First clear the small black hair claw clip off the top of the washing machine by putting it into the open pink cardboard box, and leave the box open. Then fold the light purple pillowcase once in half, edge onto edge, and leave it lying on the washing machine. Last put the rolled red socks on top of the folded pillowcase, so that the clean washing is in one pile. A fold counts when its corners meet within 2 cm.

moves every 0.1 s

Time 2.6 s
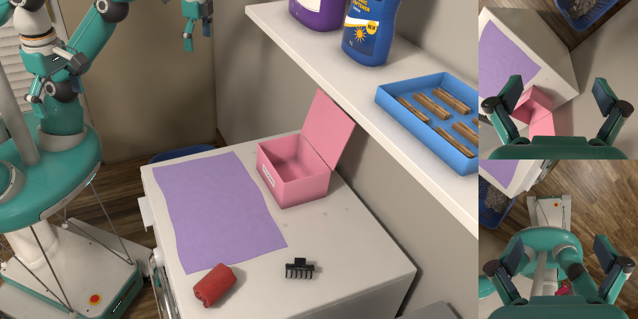C540 R406616435500600500459500409096e343591434 L469626533500600500540500591096e408603545

R499499500 L499499500500500500470
L498501498499498499500
L496506494497494498460
L493511490495490497460
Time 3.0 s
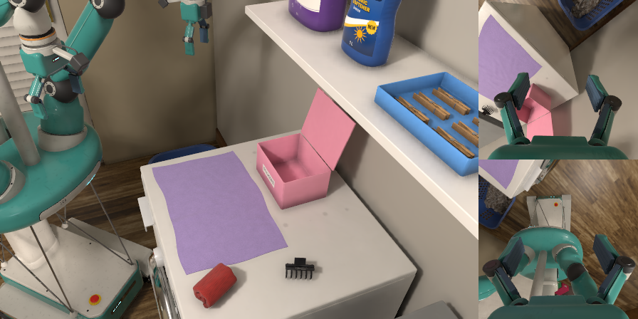C540 R406616435500600500459500409096e342591434 L468628531502600498535502594074e405601547

L491514487493487496460
L491516485492485496461
L492517484491484496500
L495517484490484497500
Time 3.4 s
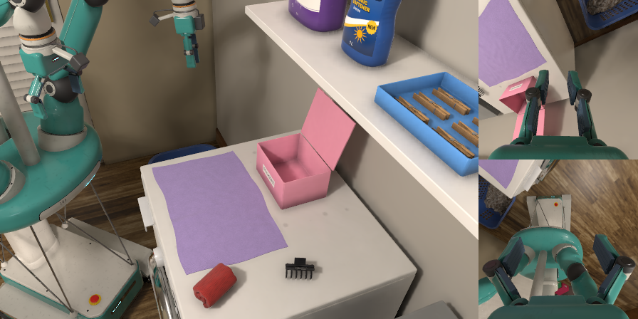C540 R406616435500600500460500409096e342591434 L465636525510599487513512598028e394595554

L497516484490484497500
L500515484490484498500
L502514483490484499500
L504514484489484499500
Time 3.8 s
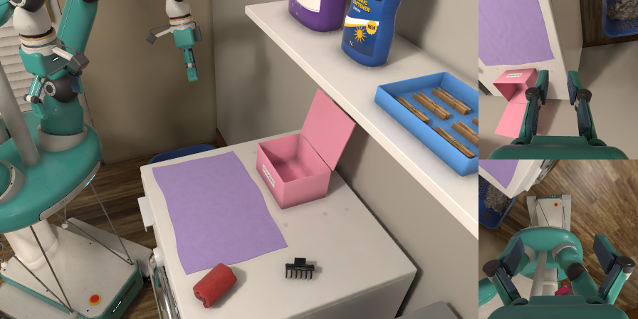C540 R406616435500600500460500409096e342591434 L466644517517596476489526596028e389593557

L506513484489484500500
L508512484489484501500
L510512484489485501500
L512511484489485501500
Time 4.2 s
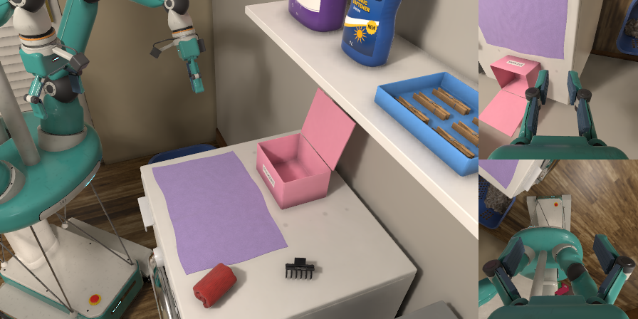C540 R406616435500600500460500409096e342591434 L469649511522592467470539587028e390593558

L513510484488485502500
L515509484488486503500
L516509485488486504500
L518508485488486504500
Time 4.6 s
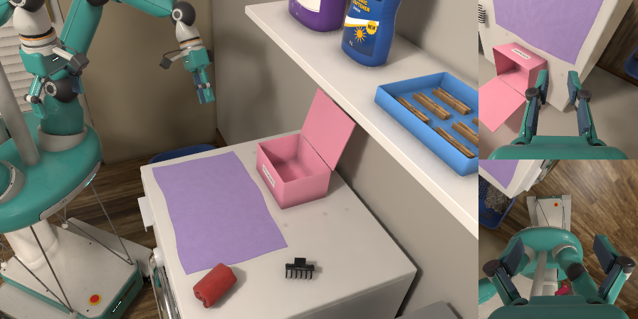C540 R406616435500600500460500409096e342591434 L477654503527585455448552567028e394595556

L519507485488486504500
L519507485488486505500
L520507486488487506500
L521506486487487506500
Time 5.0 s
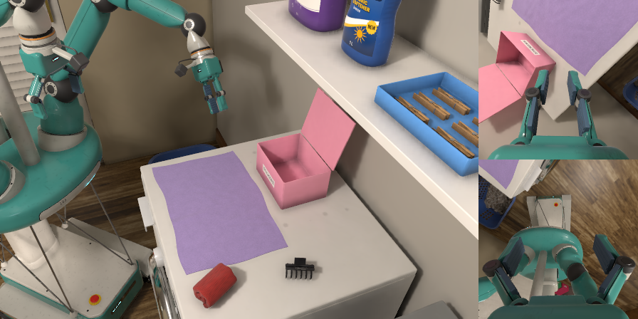C540 R406616435500600500460500409096e342591434 L486658497530579446432557545028e401599554

L521505487487487506500
L521505487487488507500
L521505488487489508500
L521505488488489508500
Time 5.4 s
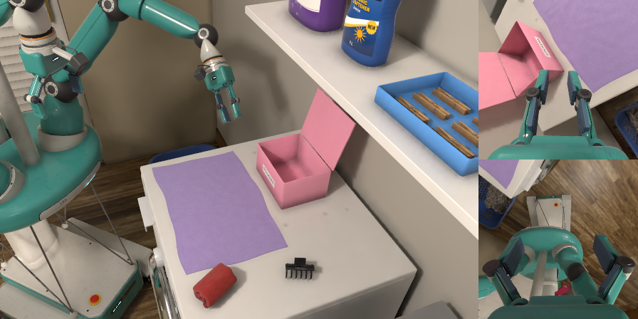C540 R406616435500600500460500409096e342591434 L494660492532572438420556524028e409604551

L520504488488489508500
L519503489487489509500
L519504490487489509500
L518504490487490510500
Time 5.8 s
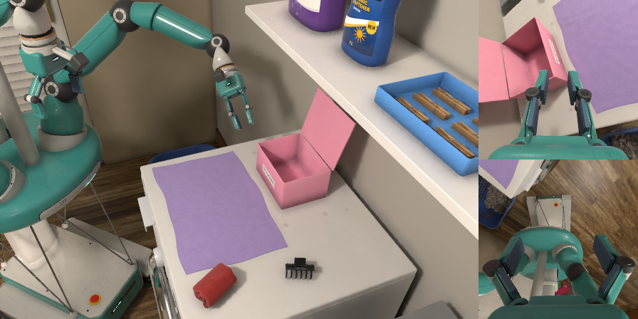C540 R406616435500600500460500409096e342591434 L504663487534563430410545497028e416611549

L516504490487491510500
L515504491487491510500
L513504492487491511500
L511504493487492511500
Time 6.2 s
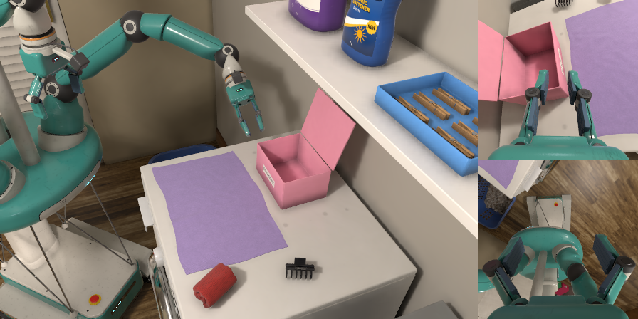C540 R406616435500600500460500409096e342591434 L510666483533554423406527478028e422619547

L510505493487493511500
L508505494487493511500
L505505496488494511500
L503503497491495509500
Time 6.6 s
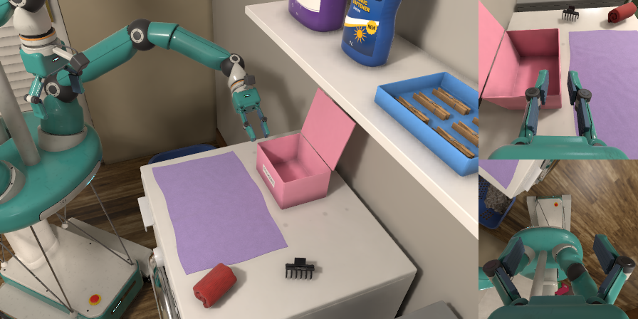C540 R406616435500600500460500409096e342591434 L514668481533545417406506466028e426625546

L502502497493497506500
L501500498496498503500
L500499500
hold
L499498501500500500500
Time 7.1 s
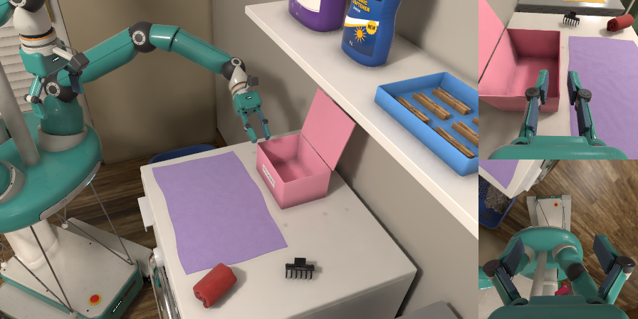C540 R406616435500600500460500409096e342591434 L514669480533542416407500463028e427626546

hold
L500504497
L501511492
L502516489
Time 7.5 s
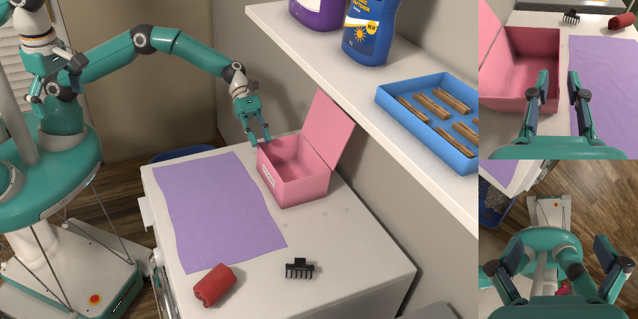C540 R406616435500600500460500409096e342591434 L515672478533543416407500463028e428628545

L502515489
L501510493
hold
hold
L499498500500500500472
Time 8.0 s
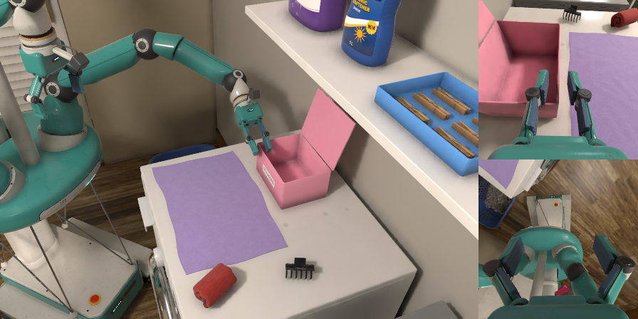C540 R406616435500600500460500409096e342591434 L515676475533542416407500463028e430631543

hold
hold
hold
hold
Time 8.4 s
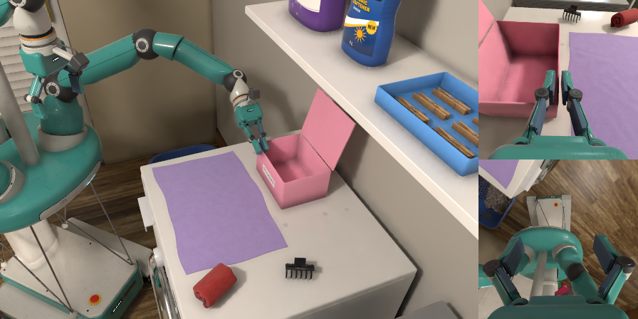C540 R406616435500600500460500409096e342591434 L515676475533543416407500463003e430631543

hold
hold
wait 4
L499497501
hold
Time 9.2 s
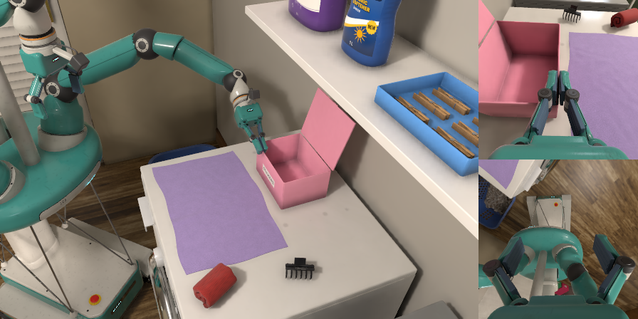C540 R406616435500600500460500409096e342591434 L515676475533543416407500463002e430631543

hold
L500497500
L500493500
L499488500
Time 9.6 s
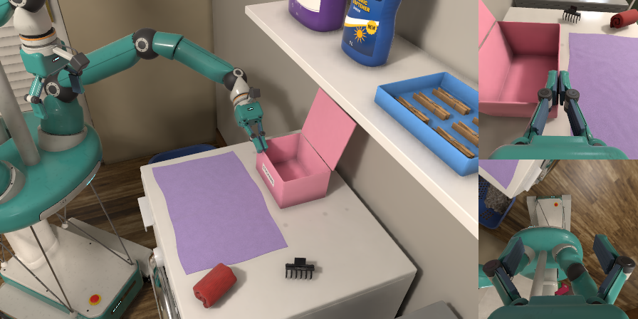C540 R406616435500600500460500409096e342591434 L515675475533543416407499463002e429630543

L499485500
R499498501 L499486500
L500491501
L500496501
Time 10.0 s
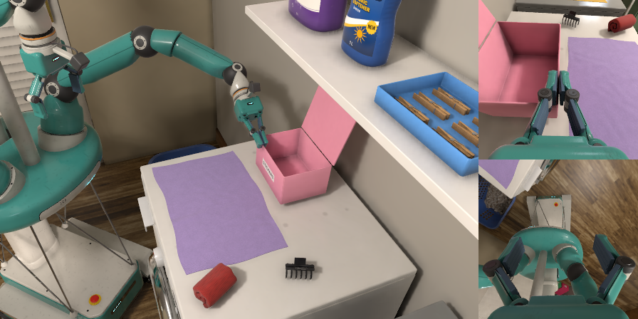C540 R406615435500600500460500409096e343591434 L515671475533543416407500463002e429629543

L499498501499500499500
L499498500
hold
L500498499
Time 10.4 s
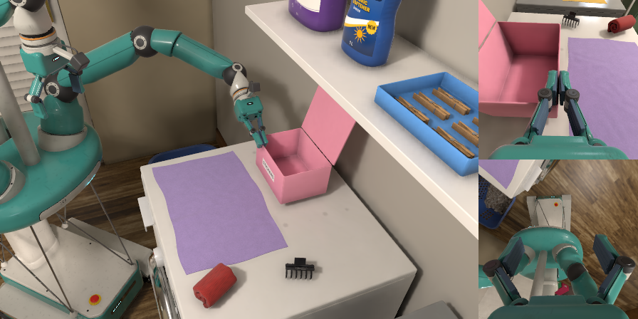C540 R406616435500600500460500409096e343591434 L515671475533542416407500463002e429629543

L500498493500499499500
L501498486500497499500
L502498479500495499500
L503498474499494499500
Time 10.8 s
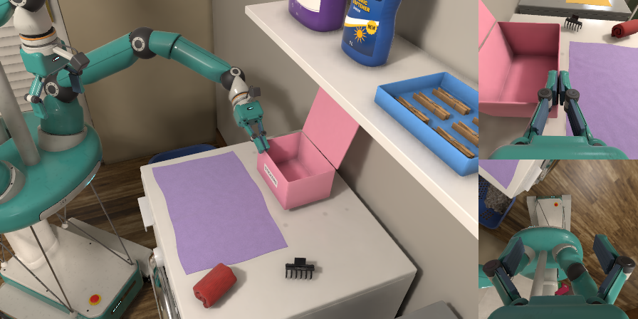C540 R406616435500600500460500409096e343591434 L516671468537542418409500459002e428628540

L504498468499493499500
L504498463499492499500
L504499461498491499500
L503498461498491499500
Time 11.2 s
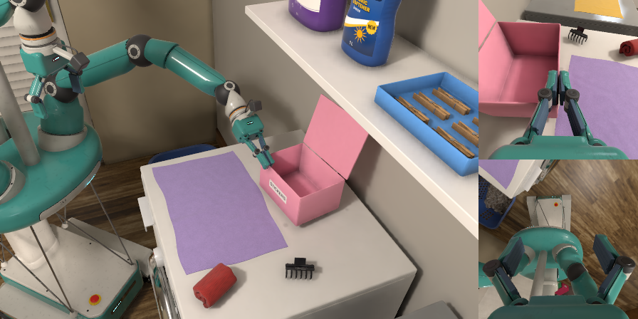C540 R406616435500600500460500409096e343591434 L518672452547541422415499448002e428630530

L502499462499491499500
L501500462499491499500
L501500462499492499500
L501500463500493499500
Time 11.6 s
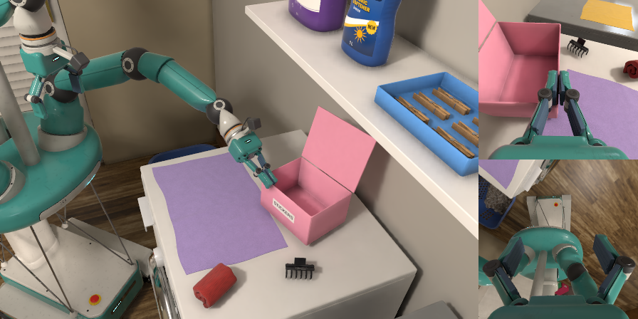C540 R406616435500600500460500409096e343591434 L519673436557540428422499438002e427634518

L501500467500494498500
L501499473499495498500
L501498480
L501498486500499499500
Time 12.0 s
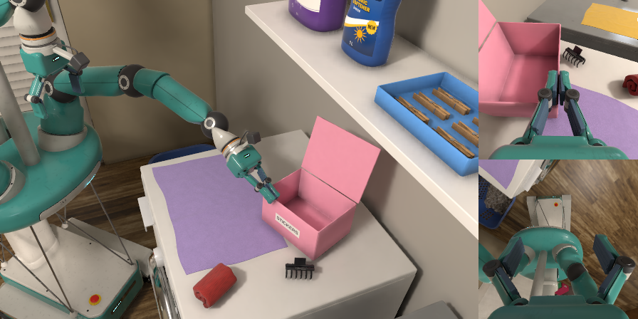C540 R406616435500600500460500409096e343591434 L520674425561540432426499433002e426642507

L500498492
hold
hold
hold
L500497497500499499500
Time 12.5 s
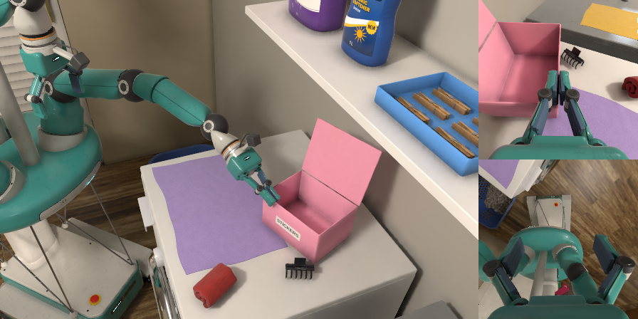C540 R406616435500600500460500409096e343591434 L520674424561540432426499433002e426644505

L501497493500498499500
L499498491
L498498491500498499500
L497497490500498499500
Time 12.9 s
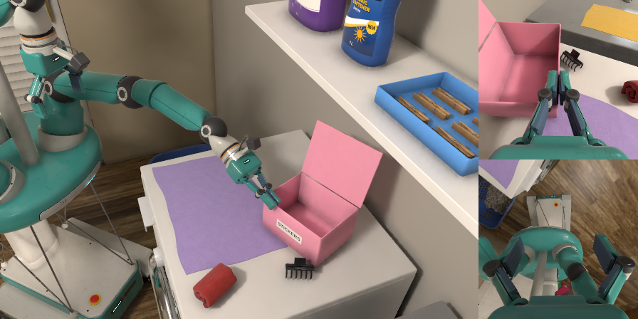C540 R406616435500600500460500409096e343591434 L520674420563540433428500431002e425648501

L494497489
L493498489500499499500
L492498489
L490498489500502500500
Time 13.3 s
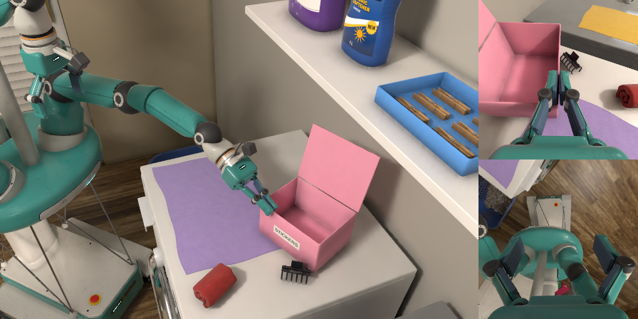C540 R406616435500600500460500409096e343591434 L518674416564540435429500430002e423650498

L490497490500505500500
L491498494500507499500
L492498498500507499500
L494497501500507499500
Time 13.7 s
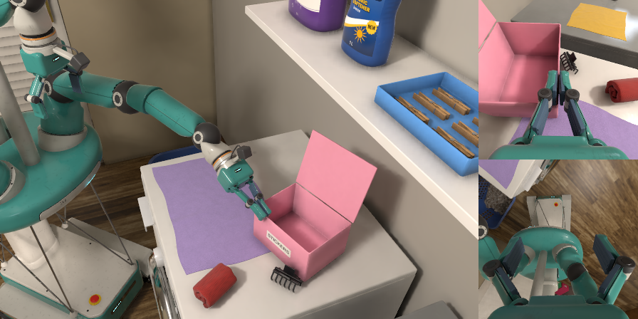C540 R406616435500600500460500409096e343591434 L514674412558540429423499436002e423649498

L496497501500506499500
hold
L499498500
hold
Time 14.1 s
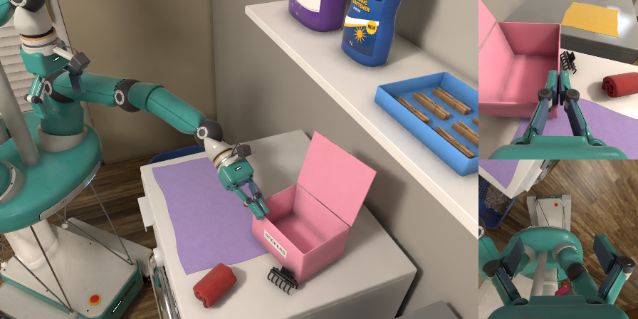C540 R406616435500600500460500409096e343591434 L513674413554540426420500441002e424649499

L499497500
R500499500 L499497500500501500500
R503502498499496499500 L498497501500503500500
R506505495498492498500 L496498502500506499500
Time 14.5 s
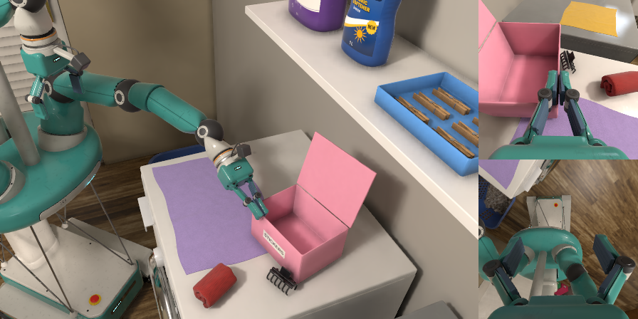C540 R407616435500600500460500408096e343591434 L512674413553540426419499442002e424649499

R510508493497488497500 L495497503500507499500
R513510491496485497500 L494497503500508499500
R514512489495483497500 L494497503500507499500
R515513489495482497500 L495498503499506499500
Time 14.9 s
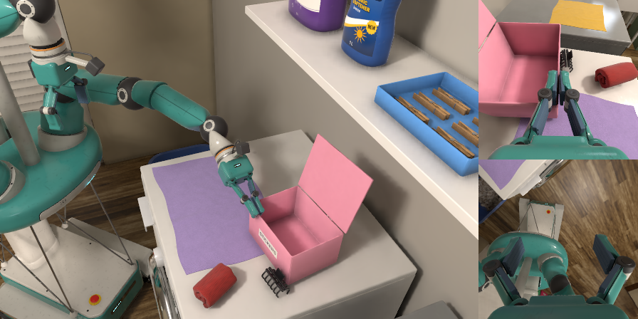C540 R413621431505600495482496402096e343591433 L510673414544540420412500452002e425648502

R515512489495482497500
R515512490495482497500 L499498501500501500500
R515512489494482497500
R515512489494483497500
